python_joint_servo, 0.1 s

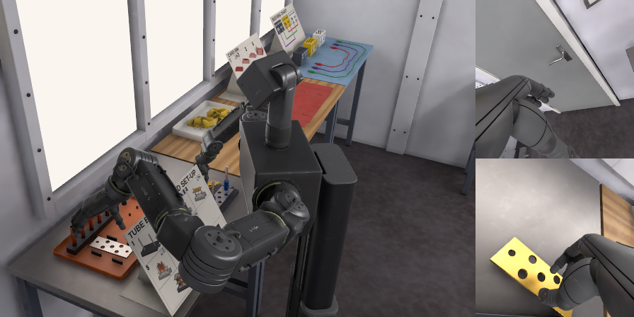R joints 89 111 -137 99 53 -32 70, 203 -584 900, -16 25 -95, 54 -79 -30, 14, tips 13 21 104, 13 57 105, 6 36 62, -9 34 55, -18 33 50. L joints 118 52 -96 119 79 -81 68, 494 165 1297, 0 0 -100, -100 0 0, 81, tips 13 10 103, 18 -89 104, 3 -90 105, -11 -90 102, -24 -88 86. Torso joints 876. Base. Camera 319 1102 2071, -13 -84 -53, -99 12 4
right.servo_j([1.561, 1.936, -2.399, 1.733, 0.917, -0.561, 1.230])
right.gripper.move(0.014)
right.move_thumb(0.013, 0.021, 0.104)
right.move_index(0.013, 0.057, 0.105)
right.move_middle(0.006, 0.036, 0.062)
right.move_ring(-0.009, 0.034, 0.055)
right.move_little(-0.018, 0.033, 0.050)
left.servo_j([2.061, 0.909, -1.675, 2.076, 1.376, -1.420, 1.187])
left.gripper.move(0.081)
left.move_thumb(0.013, 0.010, 0.103)
left.move_index(0.018, -0.089, 0.104)
left.move_middle(0.003, -0.090, 0.105)
left.move_ring(-0.011, -0.090, 0.102)
left.move_little(-0.024, -0.088, 0.086)
torso.move(0.876)
base.move(0.000, 0.000, 0.000)

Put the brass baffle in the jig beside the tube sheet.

right.servo_j([1.567, 1.929, -2.411, 1.732, 0.896, -0.565, 1.260])
right.gripper.move(0.005)
right.move_thumb(0.013, 0.025, 0.104)
right.move_index(0.013, 0.053, 0.105)
right.move_middle(0.005, 0.036, 0.061)
left.servo_j([2.061, 0.909, -1.675, 2.077, 1.377, -1.421, 1.187])
